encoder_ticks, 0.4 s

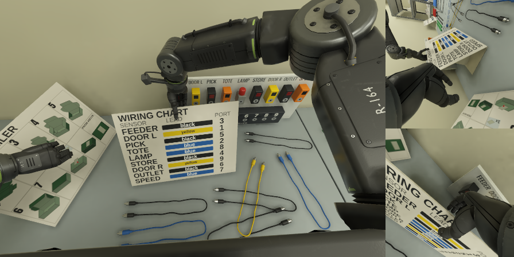R joints 105 6 -118 81 104 -64 64, 503 33 1095, -50 -5 -87, 86 8 -50, 45, tips 13 11 104, 18 68 105, 3 69 105, -10 69 102, -23 70 92. L joints 112 117 -129 128 103 -35 -98, 374 369 1076, 65 12 -75, -18 98 0, 14, tips 13 -21 104, 12 -58 106, 5 -37 63, -8 -34 55, -18 -33 50. Torso joints 873. Base. Head -3 54. Camera 126 -2 1532, 58 -3 -82, -6 -100 0
3246,2121,700,2966,3230,1322,2773,45,13,11,104,18,68,105,3,69,105,-10,69,102,-23,70,92,3322,3381,583,3503,3224,1651,931,14,13,-21,104,12,-58,106,5,-37,63,-8,-34,55,-18,-33,50,873,0,0,2048,2011,2668

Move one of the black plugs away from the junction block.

3246,2122,700,2966,3231,1321,2772,35,13,16,104,18,63,105,3,64,105,-10,64,102,-23,66,92,3322,3381,584,3503,3223,1650,932,14,13,-21,105,12,-58,106,5,-37,63,-8,-34,55,-17,-33,50,872,0,0,2048,2011,2668
